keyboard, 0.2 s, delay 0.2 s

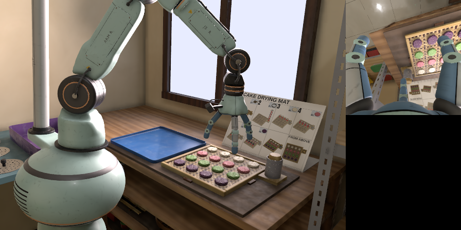R 191 325 900, 0 100 0, 2 0 100, 142, tips 0 -82 147, 71 41 146, -71 41 146. Base. Camera 1349, 1 26 96, 100 -2 0

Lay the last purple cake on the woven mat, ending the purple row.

esc
